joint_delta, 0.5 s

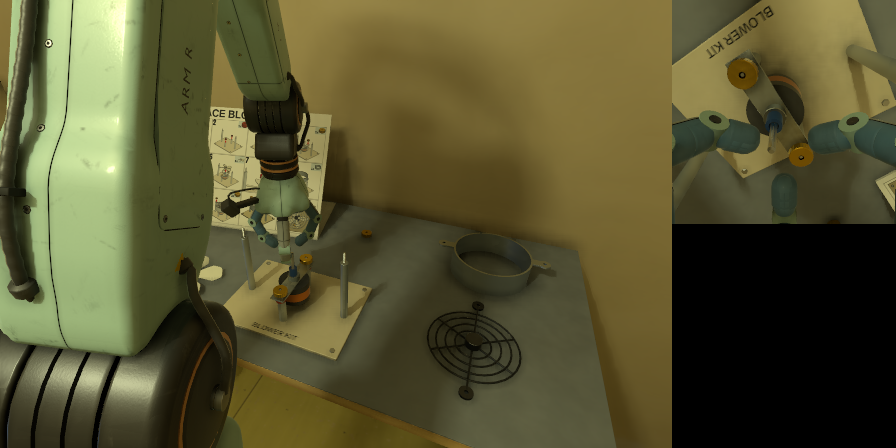R joints -16 14 124 -4 35 -9, 361 110 127, 0 0 -100, 87 49 0, 35, tips 0 -26 133, 22 13 133, -22 13 132. Torso joints 280. Base. Camera -113 -190 526, 78 34 -53, 39 -92 0

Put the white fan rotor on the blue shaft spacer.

R371494429486582512501t500500500i500500500m500500500 B500500500
